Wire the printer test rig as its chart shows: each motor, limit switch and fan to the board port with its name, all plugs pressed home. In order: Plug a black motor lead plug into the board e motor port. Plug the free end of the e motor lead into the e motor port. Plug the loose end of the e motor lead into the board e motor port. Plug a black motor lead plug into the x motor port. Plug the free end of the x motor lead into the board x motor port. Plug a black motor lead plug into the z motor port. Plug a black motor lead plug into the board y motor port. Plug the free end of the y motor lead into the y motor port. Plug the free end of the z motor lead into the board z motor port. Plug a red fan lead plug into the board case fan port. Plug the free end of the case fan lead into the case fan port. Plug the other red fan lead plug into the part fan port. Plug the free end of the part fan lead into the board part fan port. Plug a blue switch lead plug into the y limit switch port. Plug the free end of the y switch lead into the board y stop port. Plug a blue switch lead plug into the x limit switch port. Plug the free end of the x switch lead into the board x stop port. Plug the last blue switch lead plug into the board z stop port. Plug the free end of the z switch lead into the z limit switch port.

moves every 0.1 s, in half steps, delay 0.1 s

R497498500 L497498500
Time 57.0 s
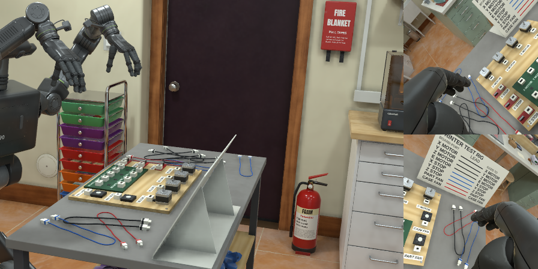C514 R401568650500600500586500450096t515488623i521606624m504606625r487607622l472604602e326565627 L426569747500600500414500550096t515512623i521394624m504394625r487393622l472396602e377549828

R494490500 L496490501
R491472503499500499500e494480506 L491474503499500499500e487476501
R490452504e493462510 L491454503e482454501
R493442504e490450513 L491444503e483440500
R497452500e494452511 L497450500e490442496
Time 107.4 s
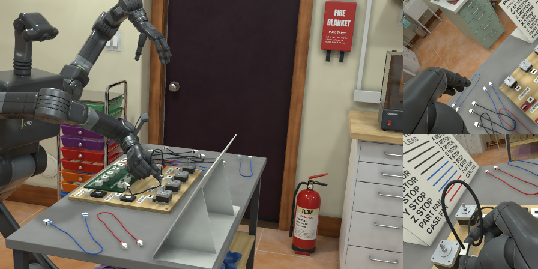C514 R471641667578560481479496402006t512532625i516560626m506545563r490544556l478542550e389584651 L453556750500600500411500547096t515512623i521394624m504394625r487393622l472396602e397533827

hold
hold
hold
hold
hold
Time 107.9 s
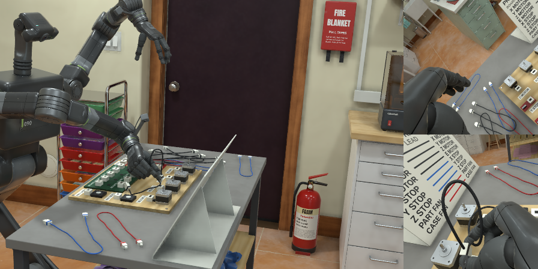C514 R471641667578560481479496402006t512532625i516560626m506545563r490544556l478542550e389584651 L453556750500600500411500547096t515512623i521394624m504394625r487393622l472396602e397533827

hold
R497502503503510497500e507518510
R498506507504518496500e510542513
R498508507503514497500
R499508501501506499500e504530504
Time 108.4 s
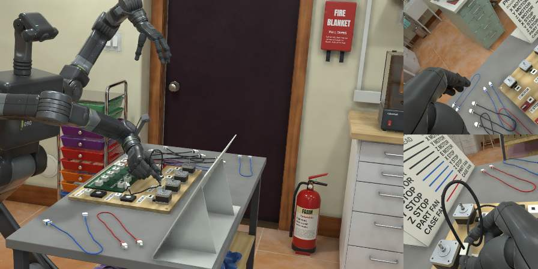C514 R471642667577559477473498404006t512532625i516560626m506545563r490544556l478542550e390588652 L453556750500600500411500547096t515512623i521394624m504394625r487393622l472396602e397533827

R496508499e500522497
R494508497e499522496
R496506499e501512501
Rt503517495i502484494e501506501
Rt503516495i502485495
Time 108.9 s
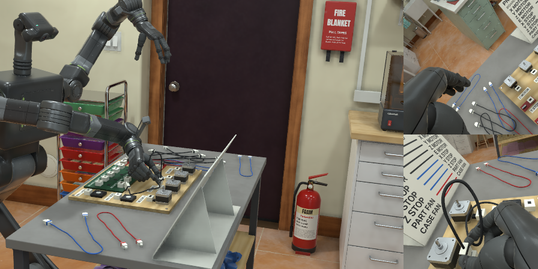C514 R471644667577559475470499405006t513532625i516560626m506545563r490544556l478542550e390593652 L453556750500600500412500547096t515512623i521394624m504394625r487393622l472396602e397533827

Rt503518494i502482494
Rt503521493i503480493
R499502499500498497500t504529489i505471488m500500501r500499501l501500501
R497506497500496494500t506539481i508462479
R494510497502494493500t507542478i509459475
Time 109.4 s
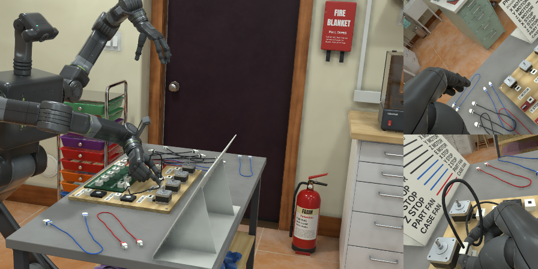C514 R471644667577558475471499404005t514533625i516561627m506545563r490543556l478542550e390594652 L453556750500600500411500547096t515512623i521394624m504394625r487393622l472396602e397533827

R494516497i509459476
R496518499m500500499r500501499
R499520501t506542478
R500518500
hold
